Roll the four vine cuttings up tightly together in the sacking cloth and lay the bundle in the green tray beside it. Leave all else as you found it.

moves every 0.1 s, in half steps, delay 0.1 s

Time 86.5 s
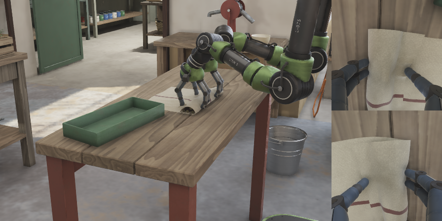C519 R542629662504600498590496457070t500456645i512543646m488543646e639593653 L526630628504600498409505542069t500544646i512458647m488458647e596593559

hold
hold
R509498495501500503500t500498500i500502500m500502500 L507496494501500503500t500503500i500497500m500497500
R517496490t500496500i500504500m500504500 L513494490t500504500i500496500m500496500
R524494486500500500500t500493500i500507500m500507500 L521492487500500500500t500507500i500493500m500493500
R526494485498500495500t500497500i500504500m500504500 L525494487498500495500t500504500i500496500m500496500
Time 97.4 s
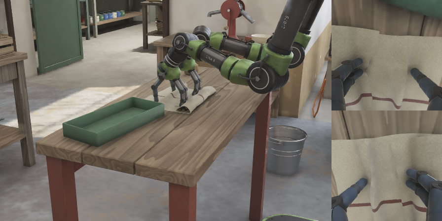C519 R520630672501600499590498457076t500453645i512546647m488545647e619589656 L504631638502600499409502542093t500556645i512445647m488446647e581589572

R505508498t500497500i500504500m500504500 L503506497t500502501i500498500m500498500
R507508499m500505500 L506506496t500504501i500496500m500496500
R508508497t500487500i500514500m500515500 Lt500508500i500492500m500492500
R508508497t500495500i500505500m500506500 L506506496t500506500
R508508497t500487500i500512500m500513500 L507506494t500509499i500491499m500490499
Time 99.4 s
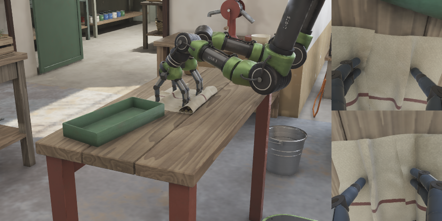C519 R522630671501600500590499457089t500448647i512554648m488555648e621589655 L505631637501600499409501542100t500558646i512440648m488441648e582590571

Rt500497499i500500499m500501499
R503508499t500497499i500501499 L501506498t500501500m500499500
R502506501t500494499i500504499m500504499 L500504500t500503500i500498500m500498500
R499500502t500493499i500505499m500505499 L498500499i500499500
R499496502t500493499i500506499m500505499 L498496499t500503499m500499499
R497488501t500498499i500501499m500500499 L498488499t500501500i500499500
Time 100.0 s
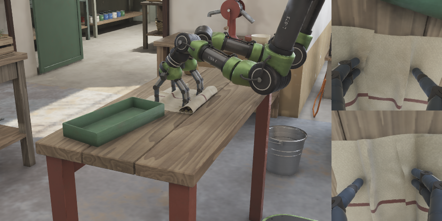C519 R521630671502600499590498457098t500442646i512557647m488558647e621589655 L505631637501600499409501542104t500560646i512439647m488440647e582590571

R497478501t500501500m500500499 L498480499499500497500t500491501i500506501m500506501
R501468498t500509501i500493501m500494501 L500468500t500481501i500514501m500513502
R506458496t500519501i500486501m500487501 L505458498t500475500i500519501m500518502
R514456493t500503500i500496500m500496500 L513454495t500501499i500501499m500502499
R523458488t500498499m500501499 L524456491t500507498i500496498m500495498
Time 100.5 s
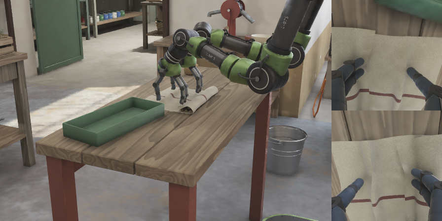C519 R521625671502600499590498457081t500452646i512550647m488551647e620589655 L505626637502600499409503542071t500541647i512454648m488453648e581589572

R537466481t500497499i500500499m500499499 L535466485t500510499
R547476477 L549478478501500503500t500503499i500499499m500498499
R556484472502500501500t500504500i500496500m500495500 L558488473t500497500i500505500m500504500
R563492471t500506500i500495500m500496500 L562494469t500497500m500505500
R565498472501500503500t500503500m500496500 L563500467501500503500t500495500i500505500m500505500
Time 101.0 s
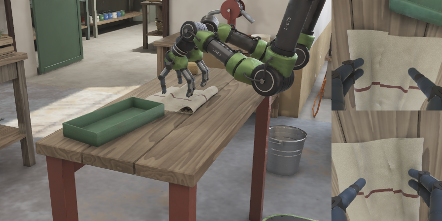C519 R529619667502600500590498457081t500451645i512548646m488549646e627591654 L513620634501600499409501542083t500550645i512450646m488449647e587591567

R563504471502500505500t500505500i500495500m500495500 L560504468502500505500t500496500i500505500m500505500
R555512474504500506500t500512499i500491500m500490500 L557510471502500505500t500495500i500505500m500505500
R549518478503500508500t500502500i500498500m500498500 L551516474503500508500t500496500i500505500m500505500
R539524482504500511500t500507500i500493500m500493500 L539522480504500511500t500496500i500505500m500505500
R530526487506500511500t500498500i500499500m500499500 L530526487506500511500t500499500i500501500m500501500
